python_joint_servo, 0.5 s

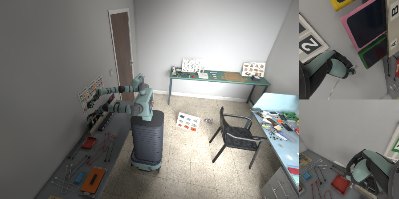R joints 105 0 -49 44 89 -66 89, 539 280 1197, -21 69 -70, 98 19 -11, 0, tips 14 34 90, 16 45 91, 5 38 54. L joints 97 26 -118 66 76 -105 80, 641 241 975, 5 95 -31, -100 7 5, 1, tips 13 -33 104, 17 -47 104, 4 -46 105. Torso joints 277. Base. Camera -353 1381 2147, 18 -81 -55, -98 -21 -1
right.servo_j([1.827, 0.005, -0.863, 0.776, 1.554, -1.144, 1.562])
right.gripper.move(0.000)
right.move_thumb(0.014, 0.034, 0.090)
right.move_index(0.016, 0.045, 0.091)
right.move_middle(0.005, 0.038, 0.054)
left.servo_j([1.693, 0.447, -2.056, 1.157, 1.321, -1.825, 1.398])
left.gripper.move(0.001)
left.move_thumb(0.013, -0.033, 0.104)
left.move_index(0.017, -0.047, 0.104)
left.move_middle(0.004, -0.046, 0.105)
torso.move(0.277)
base.move(0.000, 0.000, 0.000)

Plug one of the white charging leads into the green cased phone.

right.servo_j([1.809, 0.006, -0.872, 0.790, 1.537, -1.133, 1.568])
right.move_thumb(0.015, 0.039, 0.089)
right.move_index(0.017, 0.042, 0.090)
left.servo_j([1.670, 0.434, -2.060, 1.137, 1.294, -1.803, 1.401])
left.gripper.move(0.000)
left.move_thumb(0.015, -0.051, 0.096)
left.move_index(0.017, -0.037, 0.100)
left.move_middle(0.004, -0.039, 0.102)
base.move(0.000, 0.000, 0.001)
